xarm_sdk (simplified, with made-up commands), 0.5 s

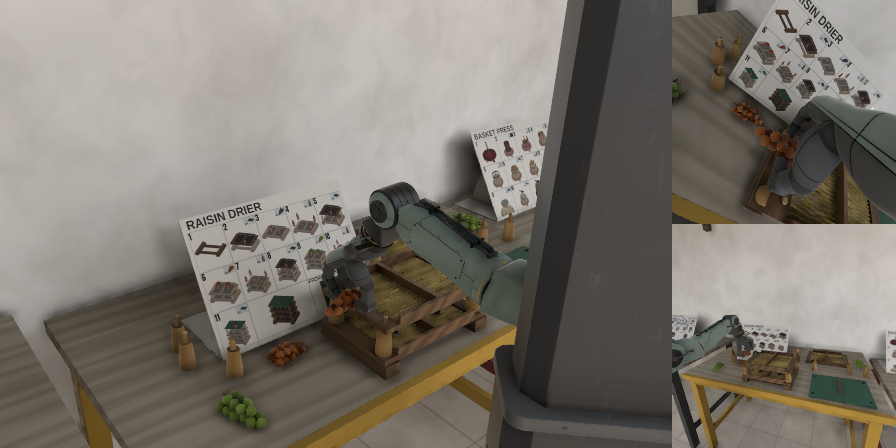R 385 329 137, -5 -10 -99, 70 70 -11, 23, tips 22 27 129, 23 84 130, 8 54 76, -13 51 68. Base. Camera -660 245 782, 91 10 -41, 11 -99 1
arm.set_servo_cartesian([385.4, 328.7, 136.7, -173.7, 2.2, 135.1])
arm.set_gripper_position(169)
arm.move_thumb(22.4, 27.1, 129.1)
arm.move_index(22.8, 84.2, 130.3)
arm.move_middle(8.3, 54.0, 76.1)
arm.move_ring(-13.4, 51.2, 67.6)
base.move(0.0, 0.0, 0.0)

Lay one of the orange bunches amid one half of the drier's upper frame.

arm.set_servo_cartesian([408.1, 315.0, 147.2, -172.4, 1.0, 156.7])
arm.set_gripper_position(57)
arm.move_thumb(22.4, 30.1, 128.0)
arm.move_index(23.2, 79.9, 129.1)
arm.move_middle(8.3, 53.9, 76.5)
arm.move_ring(-13.4, 51.2, 67.5)
base.move(0.2, 0.0, 0.0)
